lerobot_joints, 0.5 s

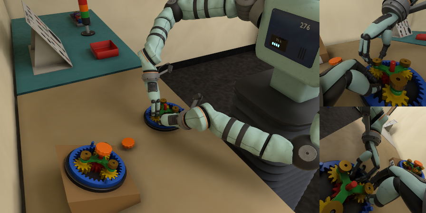R joints 57 63 -72 100 107 -46 -18, 457 -183 51, -1 -1 -100, 37 93 -1, 16, tips 8 26 103, 18 56 105, 4 53 104. L joints 41 12 -56 83 50 -43 67, 426 -148 17, -24 -64 -73, -93 36 -1, 0, tips 14 -31 104, 13 -49 105, 4 -36 63. Torso joints 332. Base. Camera 765 489 620, -35 -72 -60, -90 44 0
{"right_j1.pos": 57.4, "right_j2.pos": 63.5, "right_j3.pos": -71.6, "right_j4.pos": 99.6, "right_j5.pos": 106.7, "right_j6.pos": -46.1, "right_j7.pos": -17.8, "right_grip.pos": 20, "right_thumb_x.pos": 7.7, "right_thumb_y.pos": 25.7, "right_thumb_z.pos": 103.4, "right_index_x.pos": 18.1, "right_index_y.pos": 55.6, "right_index_z.pos": 105.2, "right_middle_x.pos": 3.5, "right_middle_y.pos": 53.3, "right_middle_z.pos": 103.9, "left_j1.pos": 41.0, "left_j2.pos": 12.3, "left_j3.pos": -56.1, "left_j4.pos": 82.6, "left_j5.pos": 50.5, "left_j6.pos": -43.4, "left_j7.pos": 67.5, "left_grip.pos": 0, "left_thumb_x.pos": 14.0, "left_thumb_y.pos": -30.9, "left_thumb_z.pos": 104.3, "left_index_x.pos": 13.2, "left_index_y.pos": -49.4, "left_index_z.pos": 105.1, "left_middle_x.pos": 4.4, "left_middle_y.pos": -36.4, "left_middle_z.pos": 62.7, "t1.pos": 332.2, "forward.pos": 0.0, "left.pos": 0.0, "turn_left.pos": 0.0}

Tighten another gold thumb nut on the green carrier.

{"right_j1.pos": 51.9, "right_j2.pos": 62.6, "right_j3.pos": -68.4, "right_j4.pos": 115.2, "right_j5.pos": 55.7, "right_j6.pos": -61.9, "right_j7.pos": 72.0, "right_grip.pos": 1, "right_thumb_x.pos": 16.7, "right_thumb_y.pos": 34.7, "right_thumb_z.pos": 101.2, "right_index_x.pos": 17.0, "right_index_y.pos": 47.4, "right_index_z.pos": 102.5, "right_middle_x.pos": 3.5, "right_middle_y.pos": 53.4, "right_middle_z.pos": 104.0, "left_j1.pos": 40.6, "left_j2.pos": 11.8, "left_j3.pos": -56.4, "left_j4.pos": 81.4, "left_j5.pos": 49.5, "left_j6.pos": -42.7, "left_j7.pos": 67.0, "left_grip.pos": 6, "left_thumb_x.pos": 3.9, "left_thumb_y.pos": -27.4, "left_thumb_z.pos": 104.2, "left_index_x.pos": 11.2, "left_index_y.pos": -52.5, "left_index_z.pos": 106.0, "left_middle_x.pos": 4.3, "left_middle_y.pos": -36.2, "left_middle_z.pos": 62.6, "t1.pos": 331.7, "forward.pos": -0.1, "left.pos": -0.1, "turn_left.pos": 0.0}
